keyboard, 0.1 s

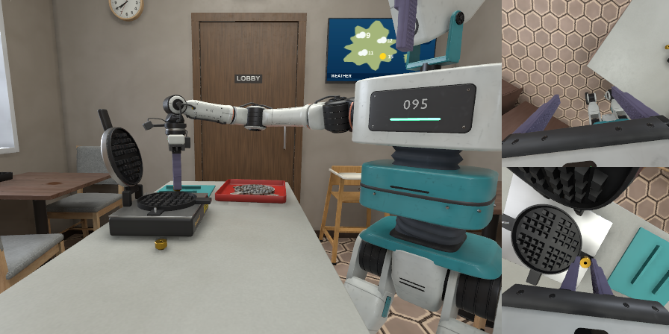R -242 200 897, 0 100 -1, -30 1 95, 25. L 222 -97 282, 0 100 0, -67 0 74, 128. Base. Camera 290, 0 15 99, 100 -1 0

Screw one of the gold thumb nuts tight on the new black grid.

R> f1 e8 x25
